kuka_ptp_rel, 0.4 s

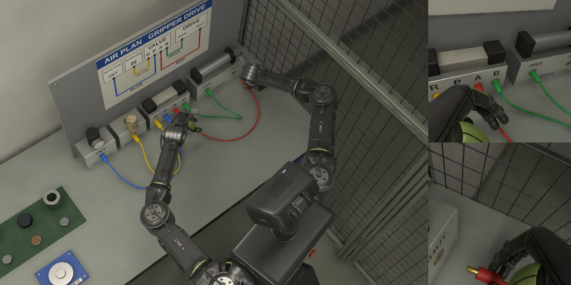R joints 86 64 -105 73 64 -73 129, 521 -559 51, 30 13 -95, -26 -94 -21, 9, tips 15 35 124, 24 60 125, 6 59 125, -10 43 56, -22 42 51. L joints 76 -7 -83 56 77 -46 60, 531 -246 124, -34 -56 -76, -93 30 20, 30, tips 15 -24 124, 24 -69 126, 6 -70 125, -10 -40 66, -21 -39 59. Torso joints 463. Base. Camera -80 567 1856, 26 -41 -88, -77 -63 6

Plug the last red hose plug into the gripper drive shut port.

R: PTP_REL {A1 -0.14, A2 -4.91, A3 1.02, A4 -8.44, A5 3.37, A6 -2.07, A7 -4.66}
R: GRIP(0.0)
L: PTP_REL {A1 -0.04, A2 -0.04, A3 0.06, A4 -0.19, A5 0.12, A6 0.00, A7 -0.22}
L: GRIP(30.8)
